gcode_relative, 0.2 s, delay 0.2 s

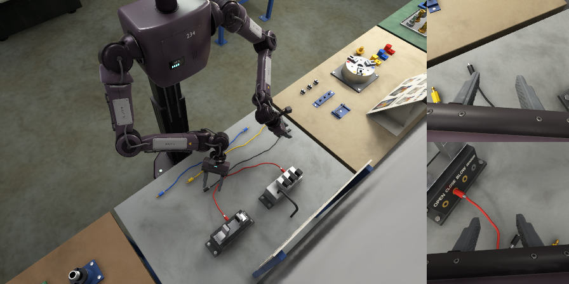R 480 -118 122, 40 -49 -77, -78 -63 0, 56. L 459 349 122, 30 60 -74, 88 -47 -2, 56. Base. Camera 839 -374 1209, -42 31 -85, 58 81 0

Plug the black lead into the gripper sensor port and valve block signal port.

T1 G91 G1 X-11.8 Y2.6 Z-12.0 A-0.4 B-0.1 C-8.0 S55.5
T2 G91 G1 X-11.3 Y15.9 Z-11.8 A0.3 B-0.5 C8.1 S55.6
